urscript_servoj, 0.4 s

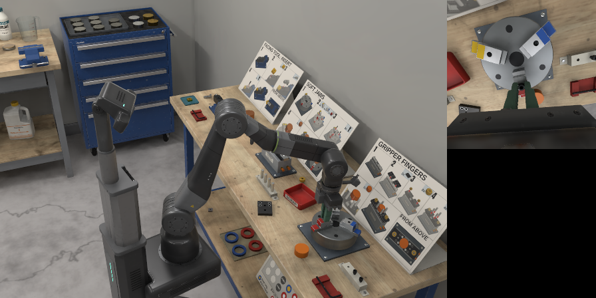R joints 30 31 74 0 75 168, 473 -316 1017, 0 0 -100, -32 -95 0, 12. Torso joints 405. Base. Camera -543 -1204 2168, 46 69 -56, 84 -54 1
servoj([0.5273, 0.5401, 1.2844, 0.0001, 1.3166, 2.9349])
rq_move(227)
set_torso([0.405])
set_base([0.000, 0.000, 0.0000])

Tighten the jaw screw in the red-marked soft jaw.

servoj([0.5267, 0.5387, 1.2896, 0.0004, 1.3139, 2.1556])
rq_move(193)
set_base([0.000, 0.000, 0.0001])
